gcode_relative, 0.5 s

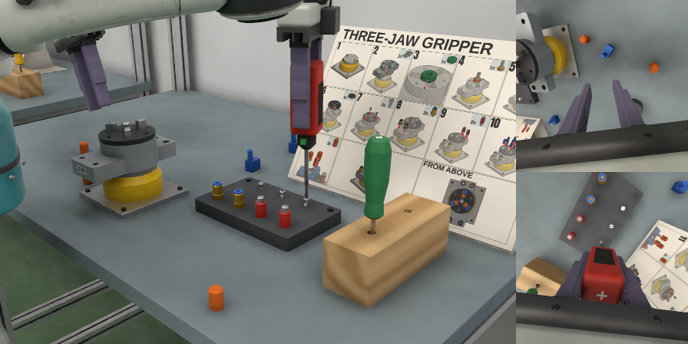R 534 -157 170, 0 0 -100, 78 62 0, 42. L 336 277 128, 9 -33 -94, -24 91 -34, 36. Base. Camera 53 -853 414, 46 81 -37, 86 -50 -3

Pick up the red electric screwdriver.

T1 G91 G1 X0.3 Y0.3 Z-2.3 A0.0 B0.0 C0.0 S31.8
